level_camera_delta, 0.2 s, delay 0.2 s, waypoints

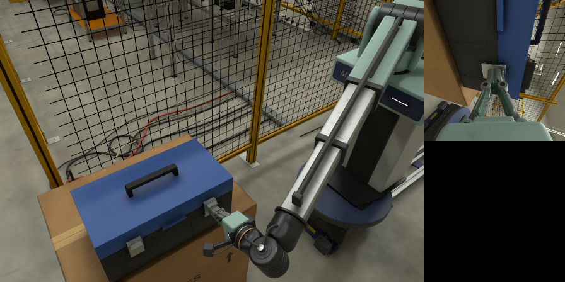R 4 719 543, -53 31 79, -18 -95 26, 0. Camera 1394, 0 65 76, 100 0 0

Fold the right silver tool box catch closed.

R516499474500499500500
